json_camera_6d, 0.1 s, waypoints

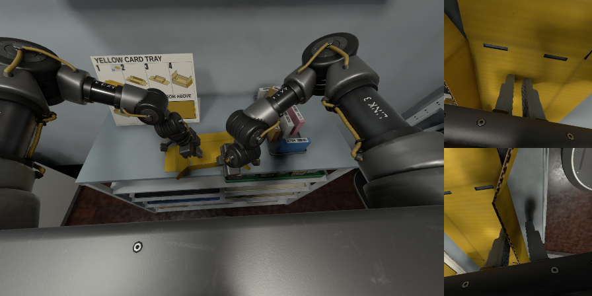R 0 69 612, -30 28 91, 13 96 -25, 23. L -98 25 650, 34 47 81, -8 -85 53, 13. Base. Head -3 58. Camera 582, 0 -53 -85
{"right": {"position": [0.000, 0.069, 0.612], "rotation": [0.946, -0.048, 0.320, 0.133, 0.959, -0.249], "gripper": 0.023}, "left": {"position": [-0.098, 0.025, 0.650], "rotation": [-0.936, 0.244, 0.253, -0.077, -0.846, 0.528], "gripper": 0.013}, "base": [0.000, 0.000, 0.000], "head": [-0.052, 1.014]}

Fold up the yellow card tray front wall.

{"right": {"position": [0.000, 0.068, 0.613], "rotation": [0.947, -0.047, 0.316, 0.130, 0.960, -0.249], "gripper": 0.000}, "left": {"position": [-0.098, 0.029, 0.659], "rotation": [-0.935, 0.239, 0.260, -0.068, -0.845, 0.531], "gripper": 0.012}, "base": [0.000, 0.000, 0.000], "head": [-0.042, 1.007]}
